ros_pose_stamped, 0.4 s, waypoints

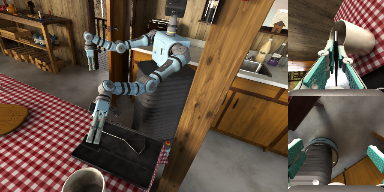R 553 -212 166, 0 0 -100, 0 -100 0, 120. L 605 563 231, 36 84 -40, 20 -49 -85, 7. Camera 600 954 698, -34 -75 -57, -93 35 10
right_pose: {position: {x: 0.5526, y: -0.2116, z: 0.1661}, orientation: {x: 1.000, y: 0.000, z: 0.000, w: 0.000}}
right_gripper: {position: 0.1199}
left_pose: {position: {x: 0.6050, y: 0.5635, z: 0.2307}, orientation: {x: -0.836, y: 0.007, z: -0.211, w: 0.507}}
left_gripper: {position: 0.0068}

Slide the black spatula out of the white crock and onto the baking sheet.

right_pose: {position: {x: 0.5525, y: -0.2118, z: 0.1660}, orientation: {x: 1.000, y: 0.000, z: 0.000, w: 0.000}}
left_pose: {position: {x: 0.5998, y: 0.4729, z: 0.1088}, orientation: {x: -0.851, y: 0.183, z: -0.107, w: 0.480}}
left_gripper: {position: 0.0007}
